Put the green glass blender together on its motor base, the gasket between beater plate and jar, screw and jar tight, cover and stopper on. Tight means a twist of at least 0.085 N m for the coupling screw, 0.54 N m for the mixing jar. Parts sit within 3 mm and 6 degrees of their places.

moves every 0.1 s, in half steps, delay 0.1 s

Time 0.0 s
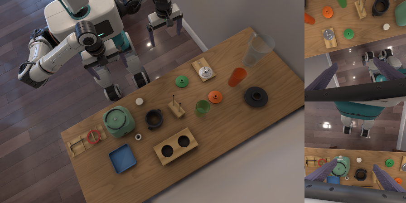C570 R428685351500600500591500541128e362647333 L489695399501600501409501459128e508641471

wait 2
L504500502500498500500
L506502505500494500500
L510502507497492501500e500508513
L513504511497488501500e497508519
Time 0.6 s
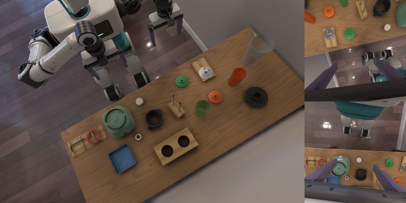C570 R428685351500600500591500541128e362647333 L490696400500600500410500456128e509643472

L516506512497486501500e497512519
L517508515499484502500e501518521
L519508516499480502500e502522523
L520512519499478502500e501524525
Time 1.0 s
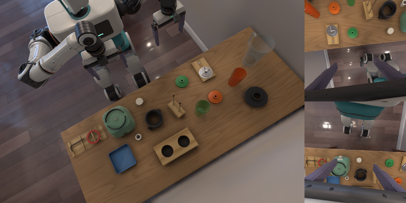C570 R428685351500600500591500541128e362648333 L494697403499600498417498444128e509647477

L520516519498478504500e502528528
L518518518497478505500e503532526
L514520516497478505500e504536520
L511524514497478505500e505540518
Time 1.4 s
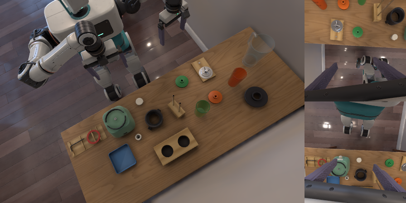C570 R428685351500600500591500541128e362647333 L498701407495600496428493431128e509655483

L508526511499480506500e506540514
L505526507501480507500e508538506
L500528504501482507500e510544503
L497528501501484507500e513548497
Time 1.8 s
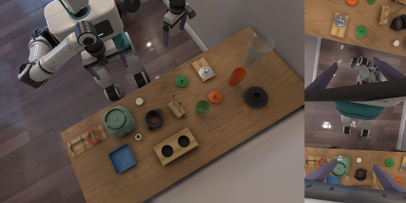C570 R428685351500600500591500541128e362648333 L499707409490599494440489421128e511664485

L496528496502486505500e513542491
L493528492503488504500e515538483
L490526488504490502500e516534477
L489522486502492501500e516528477
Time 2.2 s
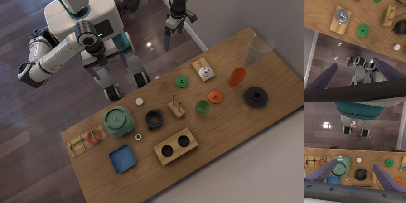C570 R428685351500600500591500541128e362647333 L498713407488599494448489415128e514673482

L489520486503494499500e515526474
L489514486503494499500e516518472
L489514486504494497500
L492512485504496496500
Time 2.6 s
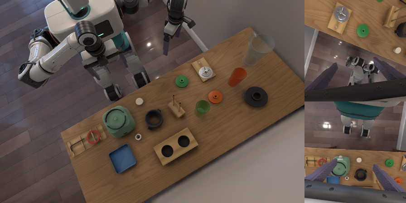C570 R428685351500600500591500541128e362648333 L495717404489599496453491412128e517677476

L494508486505496494500e511506470
Re498496499 L495506487504496493500e508496475
L496504489504498493500e503496479
Re499500502 L498502490502498492500e506496479
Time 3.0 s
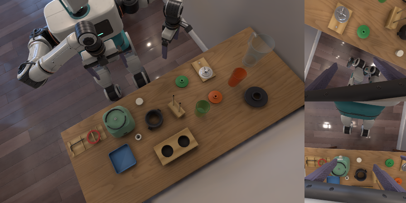C570 R428685351500600500591500541128e362647333 L494719401494600499455496411128e519678470

L499502493501498494500e503496481
L501502494503498495500e503494486
L500502496503498495500e502492487
L500500496
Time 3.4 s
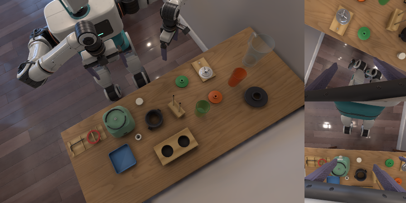C570 R428685351500600500591500541128e361647333 L494719399499600501456500410128e520676466

L501500498501500498500
hold
hold
L512508499500500500460
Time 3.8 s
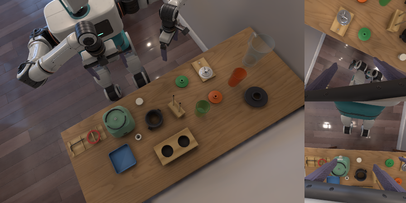C570 R428685351500600500591500541128e361647333 L494719399500600501456501410128e520676465

L528520498500500500460
L552536499500500500460
L573548501498500499460
L589556501498500499460
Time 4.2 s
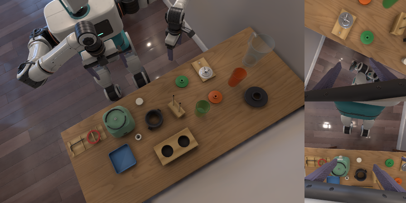C570 R428685351500600500591500541128e361647333 L505726399499600501456501410082e519678471

L598562501498500499460
L598566499498500499463
L595566502
L586556502
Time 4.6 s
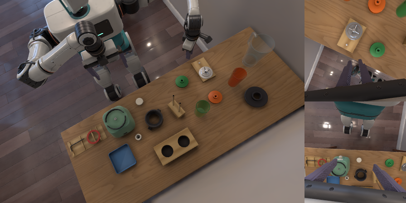C570 R428685351500600500591500541128e361647333 L526741400499600501456500410025e518679474

L571546501
L547538501
L527530500
L510522498
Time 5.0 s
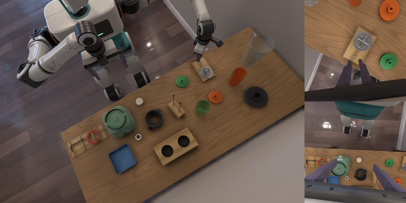C570 R428685351500600500591500541128e361647333 L538750400499600501456500410025e518679473

L501516498
L498512499
L500506500
hold
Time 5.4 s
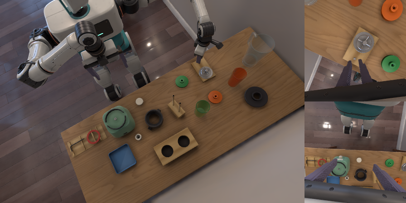C570 R428685351500600500591500541128e361647333 L538752400500600500456500410025e518680473

hold
L500500500
hold
L500502500
L502506501
L503510499
L505518498501498498500
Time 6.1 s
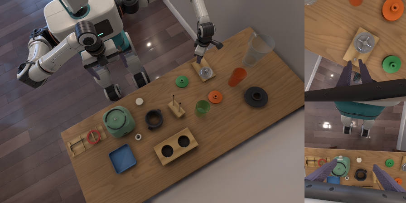C570 R428685351500600500591500541128e361647333 L538754400500600500456500410025e518680473

L505524498
L503528499
L500528500
L499520502
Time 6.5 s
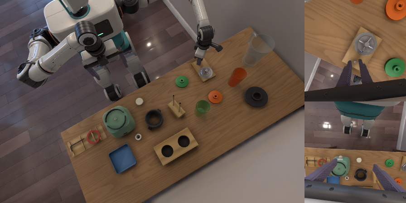C570 R428685351500600500591500541128e361647333 L539759400500600501457501410025e519681472

L499510502
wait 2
L500500500
hold
L500500500502500501495
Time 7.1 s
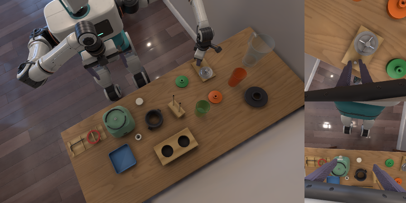C570 R428685351500600500591500541128e361647333 L539761400500600501457501410025e519681472

hold
hold
hold
L500500500500500500495
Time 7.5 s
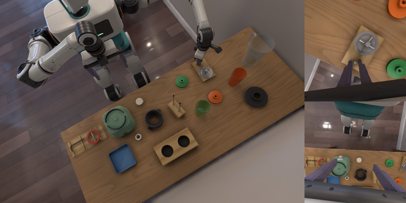C570 R428685351500600500591500541128e361647333 L539761400500600502457501410020e519681471

hold
L500500500500500500495
hold
L500500500500500500497
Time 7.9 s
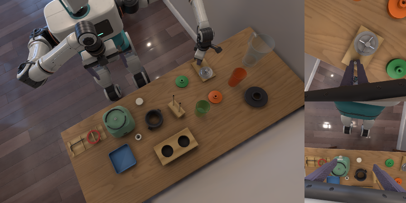C570 R428685351500600500591500541128e361647333 L539761400500600502457501410011e519681471

hold
L500500500500500500497
hold
R498500499
R488500496e483490498 L500496500
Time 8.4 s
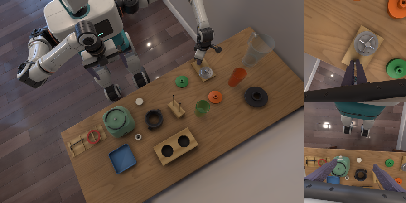C570 R428685351500600500591500541128e361647333 L539761400500600502457501410008e519681471

R475500492e465480498 L501490498
R453498481e440474495 L501480498
R434498472e419472493 L500470500
R417500466e400470500 L500458500
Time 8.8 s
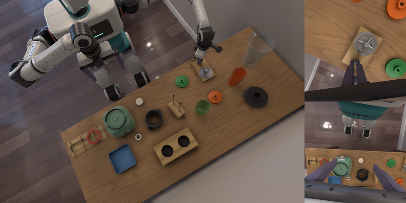C570 R420685348500600499591500541128e349641331 L539758400500600501457501410008e519680472

R405502462e389472508 L502448501
R404500459e393484509 L502432501
R409498459e405502507 L502418501
R416498463e417504510 L500414500
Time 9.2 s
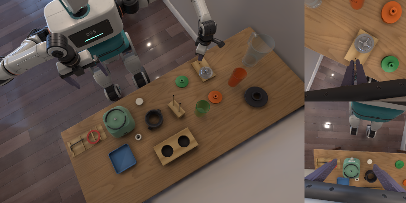C570 R400685339501600500591499541128e325638333 L539744400500600501457501410008e519679472

R426500466e429504514 L498418499
R444500477e450508511 L498440499
R466502488e471508506 L501464498
R485502495 L501484498
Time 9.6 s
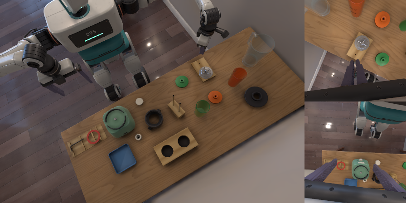C570 R385685333501600500591499541128e313640335 L539729400500600501457501410008e519678470

hold
L500500500
R500500500
B501500499
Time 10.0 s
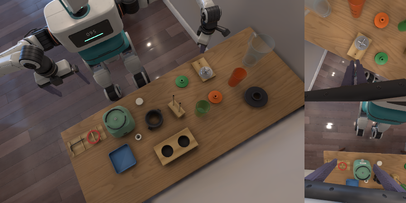C570 R384685332500600500591500541128e312640335 L539727400500600501457501410008e519678470

B509500495
B524500487
B539499479
L501504494 B548499475
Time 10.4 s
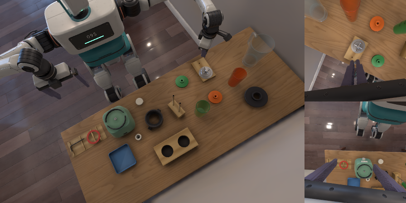C570 R384685324500600499592500538128e312640329 L541727385500600501454501411008e524678456

B548499474
B541499478
B527499485
L500498504 B511500494
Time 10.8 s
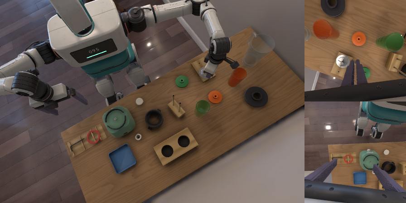C570 R383685307500600500595500532128e312640317 L545728357500600502448502415008e532678430

hold
hold
hold
hold
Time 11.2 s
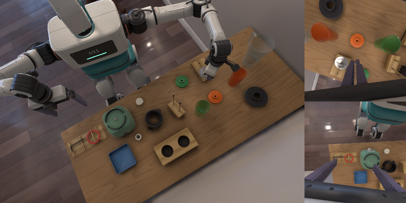C570 R383685307500600500595500532128e312640317 L545727358500600502448501415008e532678430

hold
hold
R511508496500498500460
R522520491500496500460
R542536483500494500460
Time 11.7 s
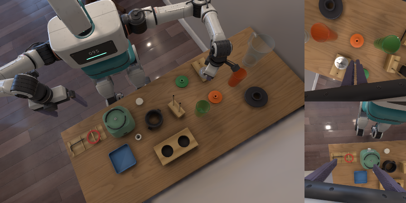C570 R385686307500600500595500533128e314641316 L545727358500600501448501415008e532678430

R560550478500492500460
R572560475500492500460
R578566474500490500472
R579566475498490499500e570518476
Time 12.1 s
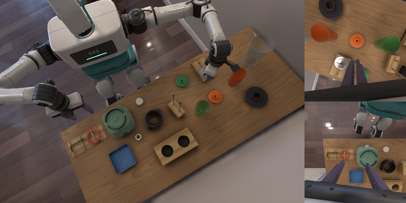C570 R399698302499600500592501538056e328644309 L545727358500600502448501415008e532678430

R582564474499490497500e571518482
R581564471499490497500
R579566467498490499500
R581566466498488499500
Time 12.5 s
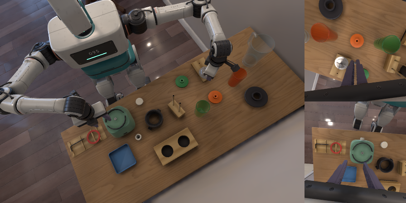C570 R417713296499600500589501545056e345650306 L545727358500600502448501415008e532678430

R583566467499488497500
R580566473499490497500
R575566479498490499500
R563570480496492498500
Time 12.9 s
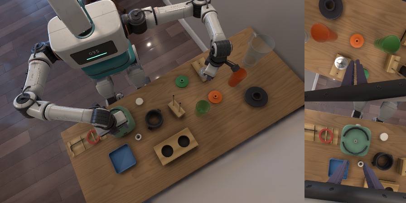C570 R434727290499600501585500553056e364660306 L545727358500600502448501415008e532678430

R553574479497494496500
R535572484499496497500
R520566492498498499500
R506550496
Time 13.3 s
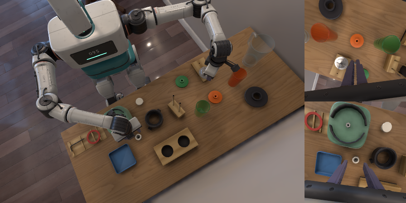C570 R444743287500600500583500556056e373670307 L545727358500600502448501415008e532678430

R501534498
R499526497
R499520497
R501514498
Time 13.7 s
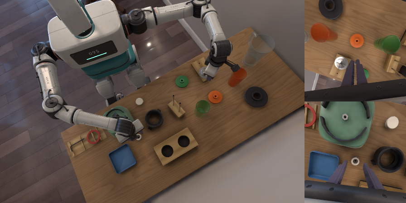C570 R445751286500600500582500557056e373673307 L545727358500600501448501415008e532678430

R501508498
hold
hold
hold
R503506499
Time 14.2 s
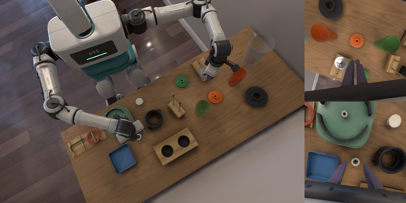C570 R445753286500600500583500556056e373674307 L545727358500600502448501415008e532678430

R505514498
R504524500
R504532502
R502540501
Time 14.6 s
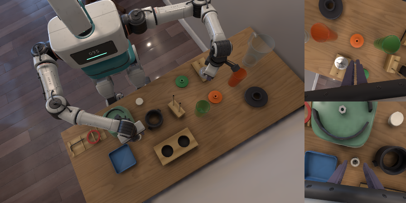C570 R446758286500600500583500556056e375676307 L545727358500600502448501415008e532678430

R502542501
R500532500
R500516500
R500506500
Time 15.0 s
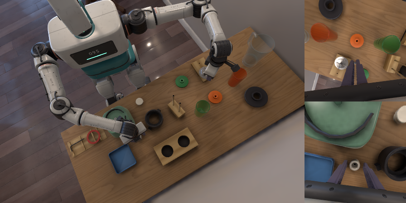C570 R446764286500600500582500557056e376680308 L545727358500600502448501415008e532678430

hold
hold
hold
R500500500500498500460
R500500500500498500460
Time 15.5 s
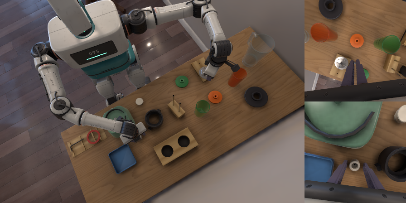C570 R446765286500600500582500557056e376680308 L545727358500600502448501415008e532678430

R500500500500500500460
hold
R500500500500500500460
R500500500500500500490
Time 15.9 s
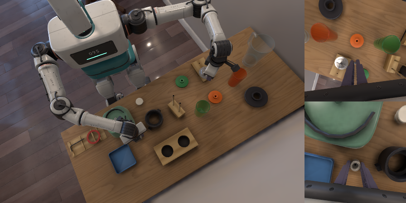C570 R446765286500600500582500557035e376680308 L545727358500600502448501415008e532678430

R498492499500500500490
R497480501500500500490
R499460502e496472498
R504436502e497460501
R502416501e495452502
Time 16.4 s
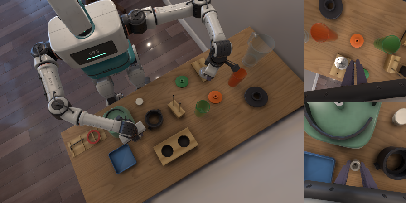C570 R446758286500600499582500557035e375675307 L545727358500600502448501415008e532678430

R496406500
R487410505502498501500
R473422514502496501500
R456438530502492501500
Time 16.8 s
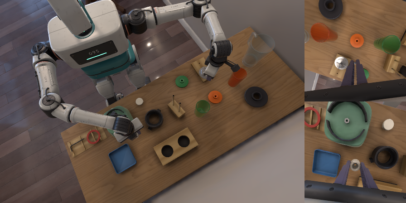C570 R444738287500600500582500558035e370664307 L545727358500600502448501415008e532678430

R439454546500488500500
R428468556502486501500
R422480559502484501500
R426492555502486501500
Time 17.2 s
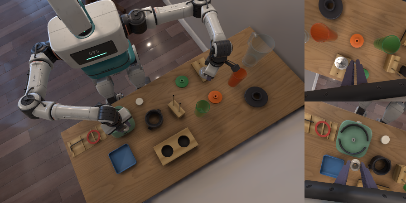C570 R430729297501600499576500565035e352657304 L545727358500600501448501415008e532678430

R437498547503488504500e440486499
R455504536503492504500
R478514522502494501500
R491518509
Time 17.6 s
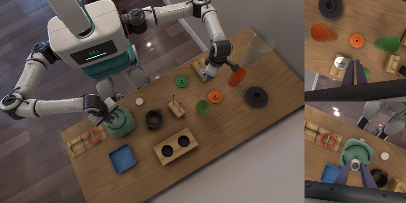C570 R418729306500600499570500571035e342656304 L545727358500600501448501415008e532678430

R496518503502500501500
R499514502
R501508503
R499504502
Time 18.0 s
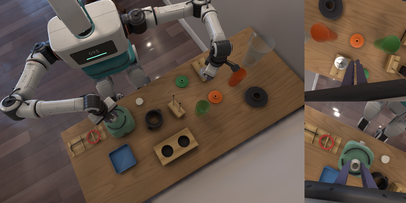C570 R417732307500600500570500572035e342657303 L545727358500600502448501415008e532678430

hold
hold
hold
R502502501
R502506501
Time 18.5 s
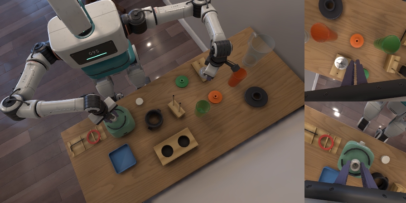C570 R417732307500600500570500572035e342657303 L545727358500600502448501415008e532678430

R502510501
R502510501
R500508500
R500508500
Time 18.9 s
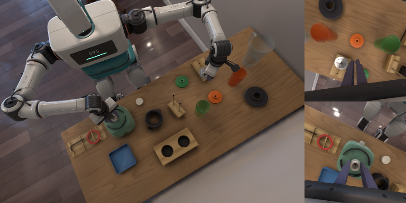C570 R417735307500600500570500572035e343658303 L545727358500600502448501415008e532678430

R500508500
R499508502
R501508503
hold
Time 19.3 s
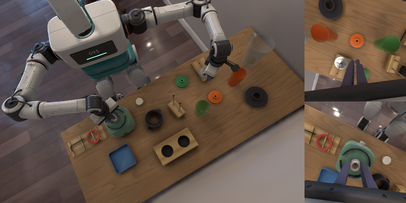C570 R417736308500600500570500572035e343659303 L545727358500600501448501415008e532678430

R500500500
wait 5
R500500500500502500500
R500502500500510500500
R501504498500520500500
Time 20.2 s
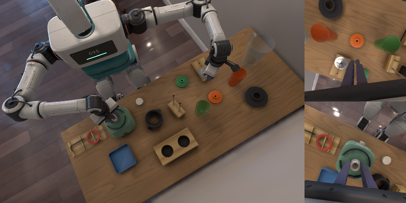C570 R417736308500600500571500571035e343659303 L545727358500600502448501415008e532678430

R501506498500526500500
R501506498500528500500
R500504500500528500500
R500504500500528500500
